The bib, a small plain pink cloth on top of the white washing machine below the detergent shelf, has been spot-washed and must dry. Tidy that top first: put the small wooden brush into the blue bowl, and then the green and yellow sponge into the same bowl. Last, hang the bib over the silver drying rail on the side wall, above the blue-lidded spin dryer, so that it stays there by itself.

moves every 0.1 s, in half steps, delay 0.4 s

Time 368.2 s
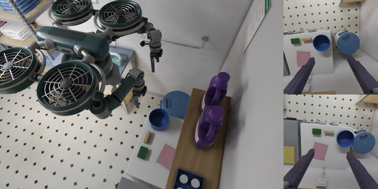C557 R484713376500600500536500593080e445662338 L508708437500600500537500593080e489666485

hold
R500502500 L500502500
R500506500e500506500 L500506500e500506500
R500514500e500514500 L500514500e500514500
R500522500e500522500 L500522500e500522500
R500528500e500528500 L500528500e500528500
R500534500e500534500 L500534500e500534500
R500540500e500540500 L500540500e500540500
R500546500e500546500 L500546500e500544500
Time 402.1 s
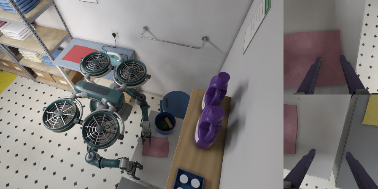C557 R473833297533594493481500402076e399783313 L485854354497595469401500511045e477793427

hold
L500508500
hold
hold
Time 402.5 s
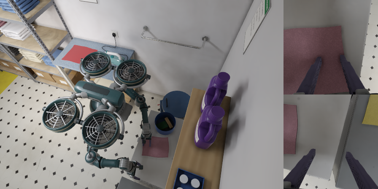C557 R473833297533594493481500402076e399783313 L485861354497595469401500511045e476798426

L499506503502500499495
hold
L500506500500500500495
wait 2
L499506503502500499495
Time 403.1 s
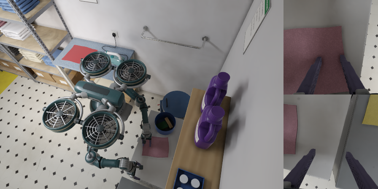C557 R473833297533594493481500402076e399783313 L485861353497595469401500511045e475798426

hold
L499506503501500502495
hold
L499508503500500500495
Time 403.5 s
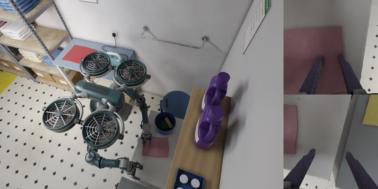C557 R473833297533594493481500402076e399783313 L485861353497595469401500511040e475798426

L497508503502500499495
hold
L497506503503500501495
hold
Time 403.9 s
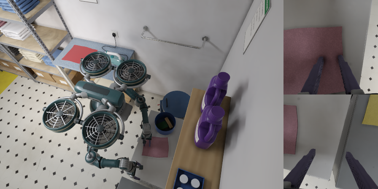C557 R474833297533594493481500402076e399783313 L485861353497595469401500511036e475798426

L499506503500500500495
hold
L499508503500500500495
hold
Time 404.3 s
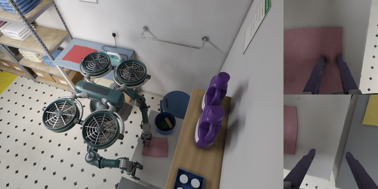C557 R474833297533594493481500402076e399783313 L485861353497595469401500511031e475798426

L499506503503500501495
hold
L497506503500500500495
L497506503500500500500
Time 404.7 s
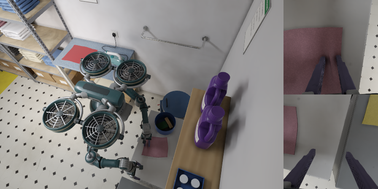C557 R474833297533594493481500402076e399783313 L485861353497595469401500511026e475798426

L499508503500500500495
hold
L499506503503500501496
hold
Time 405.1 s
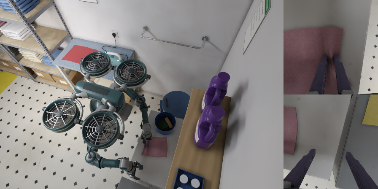C557 R474833297533594493481500402076e399783313 L485861353497595468401500511017e475798426

L497506503502500499497
L497506503500500500500
hold
hold
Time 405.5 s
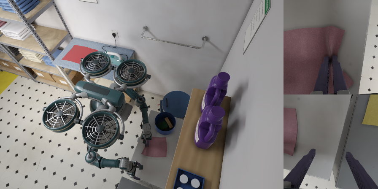C557 R474833297533594493481500402076e399783313 L485861353496595469401500511007e475798426

hold
Le495516498
Le491524499
Le489528498
Le488526496
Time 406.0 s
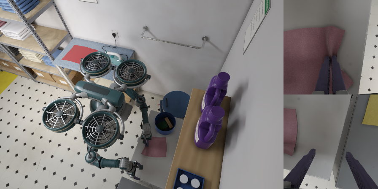C557 R474833297533594493481500402076e399783313 L485861353497595469401500511004e475798426

L501504502e486524497
L505486502500500494500
L513464501499500487500
L523436499499502481500
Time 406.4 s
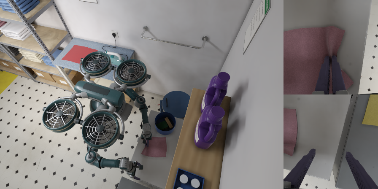C557 R474832297533594493481500402076e399783313 L485861353496595469401500512004e474801426

L531418497498504479500
L537404496497504475500
L542400499496504474500
R500500500 L546400502494506468500
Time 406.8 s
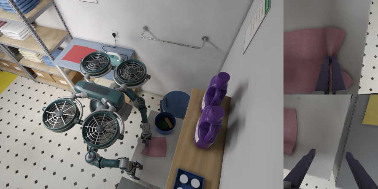C557 R473833297533594493481500402076e399783313 L486859354500595469401504512004e474803427

L548404503493506466500
L551410504493506464500
L553412503493508464500
L553414505492508462500e515472518
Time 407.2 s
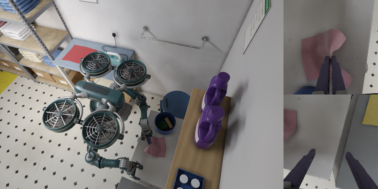C557 R473833297533594493481500402076e399783313 L493841353514593467403520514004e477794427

L554414507492508462500
L552418508493506464500
L552422506493506466500
L543432505495506470500e508484514
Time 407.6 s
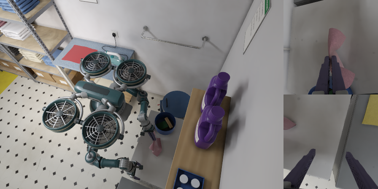C557 R473833297533594493481500402076e399783313 L503822354534586461411543517004e481786431

L534446504495504476500e505496507
L520468503497502486500e502506506
hold
hold
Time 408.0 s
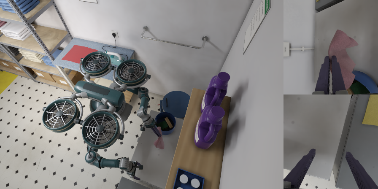C557 R473833297533594493481500402076e399783313 L513805355551573455425564518004e483780435

L500500500499500498500
hold
hold
hold
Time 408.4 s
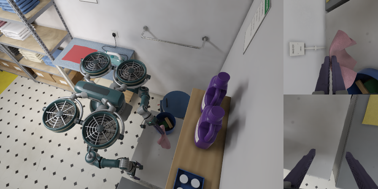C557 R473833297533594493481500402076e399783313 L518798356558566452433572518004e484780436

hold
E504498
E523493
E554484
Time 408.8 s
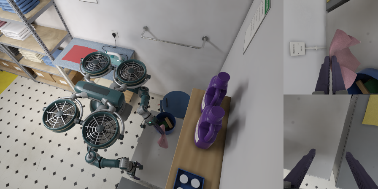C557 R473833297533594493481500402076e400783313 L518798356558566452433572518004e484780436

E588475
E618466
E636461
E641459
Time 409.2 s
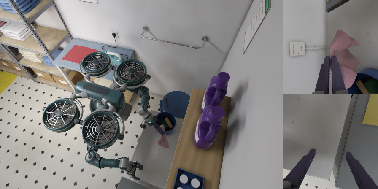C557 R473833297533594493481500402076e400783313 L518798356558566452433572518004e484780436

E633462
E611468
E578478
hold
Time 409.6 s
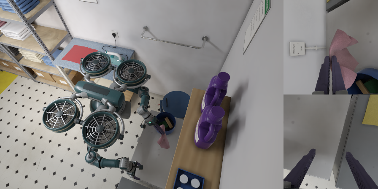C557 R473833297533594493481500402076e400783313 L518798356558566452433572518004e484780436

hold
hold
hold
hold
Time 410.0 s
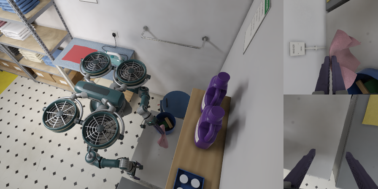C557 R473833297533594493481500402076e400783313 L518798356558566452433572518004e484780436

hold
hold
hold
hold
